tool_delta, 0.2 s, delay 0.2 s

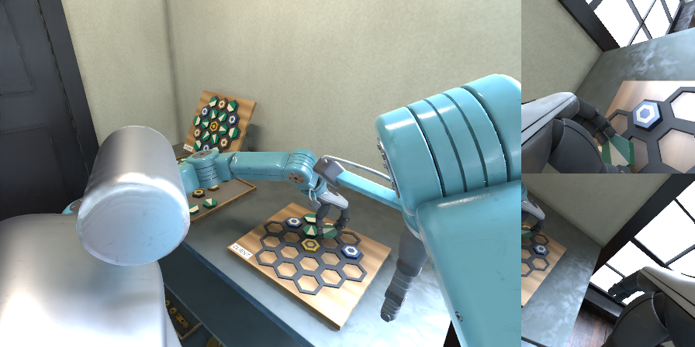R 191 254 222, 0 100 0, 83 0 56, 96, tips 15 -12 123, 21 106 124, 4 106 125. L 205 481 607, -1 100 0, -95 0 -32, 39, tips 14 -19 125, 22 -72 125, 5 -73 125. Base. Camera 550, 1 46 89, 100 -3 0

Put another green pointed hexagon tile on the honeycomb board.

R500500500 L509494517501500500485t501486498i499508499m499505499 B500500500
